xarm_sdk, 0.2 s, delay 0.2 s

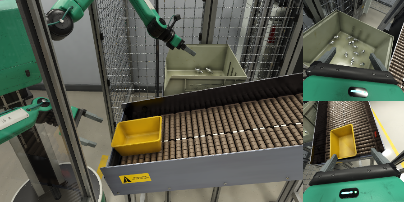R 416 185 999, 52 67 -53, 72 -68 -14, 110. L 337 778 1143, 32 73 -60, 91 -41 0, 110. Camera 1041 -60 1568, -63 53 -56, 65 76 -2
right.set_servo_cartesian([415.8, 185.4, 998.7, -165.4, -57.0, 34.7])
right.set_gripper_position(849)
left.set_servo_cartesian([336.9, 778.3, 1143.0, 179.9, -52.8, 66.1])
left.set_gripper_position(847)

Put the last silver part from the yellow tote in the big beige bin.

right.set_servo_cartesian([415.3, 185.2, 1001.7, -165.5, -57.1, 34.7])
left.set_servo_cartesian([337.8, 776.9, 1145.6, 179.9, -53.0, 66.2])
